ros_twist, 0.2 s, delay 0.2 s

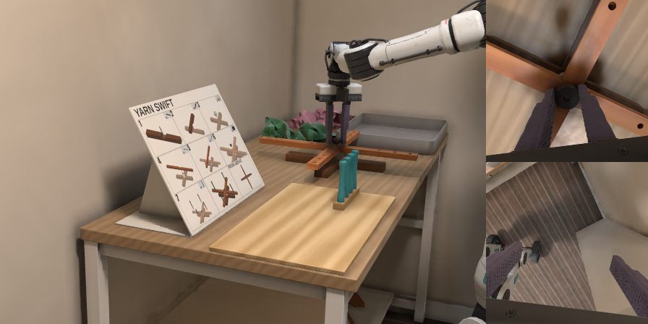R 386 -422 386, 0 0 -100, 0 -100 0, 128. L 574 240 81, 0 -1 -100, -33 -95 1, 33. Base. Camera -950 1469 512, 83 -49 -25, -51 -86 2

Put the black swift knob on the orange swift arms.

right_twist: {linear: {x: 0.000, y: 0.000, z: 0.000}, angular: {x: 0.00, y: 0.00, z: 0.00}}
right_gripper: {position: 0.128}
left_twist: {linear: {x: 0.002, y: 0.004, z: -0.001}, angular: {x: 0.02, y: 0.00, z: -1.76}}
left_gripper: {position: 0.022}
cmd_vel: {linear: {x: 0.000, y: 0.000}, angular: {z: 0.00}}
